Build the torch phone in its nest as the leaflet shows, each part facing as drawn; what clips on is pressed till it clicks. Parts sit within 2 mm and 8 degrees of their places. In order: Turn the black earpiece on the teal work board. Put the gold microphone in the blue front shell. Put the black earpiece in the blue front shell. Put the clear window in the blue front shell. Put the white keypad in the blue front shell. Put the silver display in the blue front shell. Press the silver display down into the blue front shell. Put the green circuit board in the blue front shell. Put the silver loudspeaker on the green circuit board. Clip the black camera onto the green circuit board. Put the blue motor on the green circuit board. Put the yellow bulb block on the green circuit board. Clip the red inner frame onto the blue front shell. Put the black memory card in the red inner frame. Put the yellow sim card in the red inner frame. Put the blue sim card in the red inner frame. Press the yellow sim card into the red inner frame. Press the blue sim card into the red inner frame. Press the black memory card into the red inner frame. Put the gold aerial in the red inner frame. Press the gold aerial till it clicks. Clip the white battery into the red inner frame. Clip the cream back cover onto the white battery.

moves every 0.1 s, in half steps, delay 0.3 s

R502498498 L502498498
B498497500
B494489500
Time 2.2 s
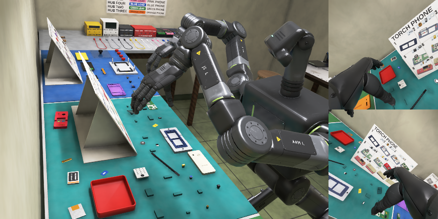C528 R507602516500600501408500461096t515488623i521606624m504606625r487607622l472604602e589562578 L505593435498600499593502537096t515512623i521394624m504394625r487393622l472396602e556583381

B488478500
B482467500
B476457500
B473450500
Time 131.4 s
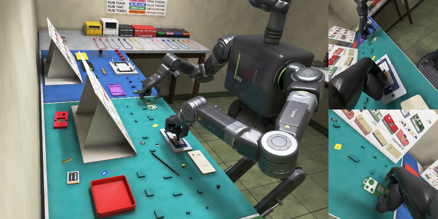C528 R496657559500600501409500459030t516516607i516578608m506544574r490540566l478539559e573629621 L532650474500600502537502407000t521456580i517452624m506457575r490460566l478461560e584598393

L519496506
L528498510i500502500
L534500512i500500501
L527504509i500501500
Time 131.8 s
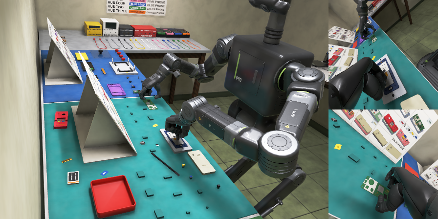C528 R496657559500600501409500459030t516516607i516578608m506544574r490540566l478539559e573629621 L532650474500600502537502407000t521456580i517448625m506457575r490460566l478461560e585598393

L513506506
L502506501
hold
hold
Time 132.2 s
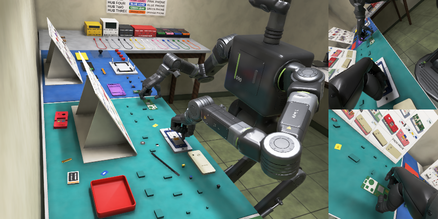C528 R496657559500600501409500459030t516516607i516578608m506544574r490540566l478539559e573629621 L537650477499600502537502407000t521456580i517450625m506457575r490460566l478461560e586599392

Lt500499500i500498501
hold
hold
L501500498
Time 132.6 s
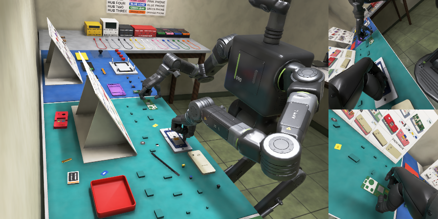C528 R496657559500600501409500459030t516516607i516578608m506544574r490540566l478539559e573629621 L538651477500600502537502407000t521457580i518455624m506457575r490460566l478461560e586599392

L500500500
L498500499
hold
Li499499500
L499500497
hold
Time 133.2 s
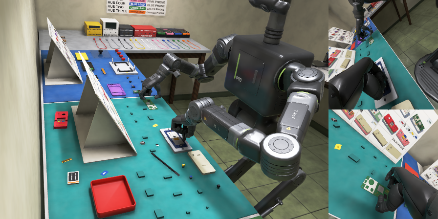C528 R496657559500600501409500459030t516516607i516578608m506544574r490540566l478539559e573629621 L538651477500600502537502407000t521456580i518453624m506457575r490460566l478461560e586599392

L498500499
hold
L499498497
L499498497
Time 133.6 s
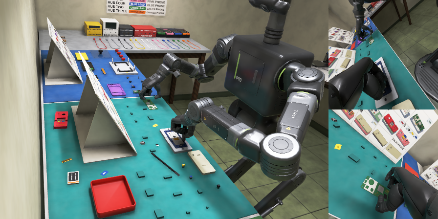C528 R496657559500600501409500459030t516516607i516578608m506544574r490540566l478539559e573629621 L538651477500600502537502407000t521456580i517454624m506457575r490460566l478461560e586599392

hold
L499500497i500498501
L499500497
hold
L499500497
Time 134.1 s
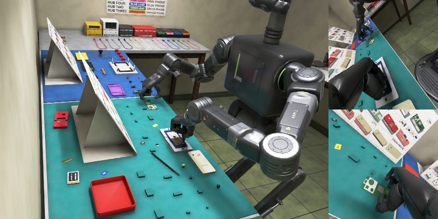C528 R496657559500600501409500459030t516516607i516578608m506544574r490540566l478539559e573629621 L537651477500600502537502407000t521456580i517454624m506457575r490460566l478461560e586599393

Li499498501
hold
hold
Li499497501
hold
hold
Li499497501
hold
hold
Li499496501
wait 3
Li499495501
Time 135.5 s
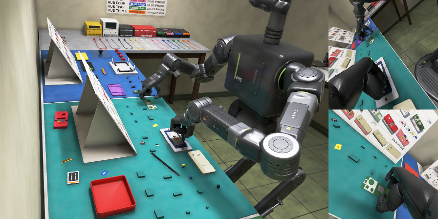C528 R496657559500600501409500459030t516516607i516578608m506544574r490540566l478539559e573629621 L537651477500600502537502407000t521456580i517453624m506457575r490460566l478461560e586599393

L501498498
L503494499
L503488499500496500500i499494502
L502478501500492500500i499496501
L500472500500482500500i500499500
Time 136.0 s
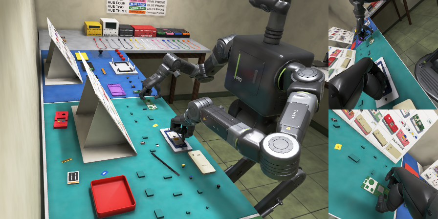C528 R496657559500600501409500459030t516516607i516578608m506544574r490540566l478539559e573629621 L537651477500600502537502407000t521456580i517453624m506457575r490460566l478461560e586599393

L495468496500472500500i500503499
L493474495502474501500
L495484496502484501500i500503499
Li500501500
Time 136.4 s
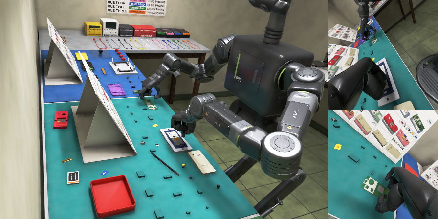C528 R496657559500600501409500459030t516516607i516578608m506544574r490540566l478539559e573629621 L538647477499600502545502411000t521456580i517450625m506457575r490460566l478461560e586598392

hold
hold
hold
hold
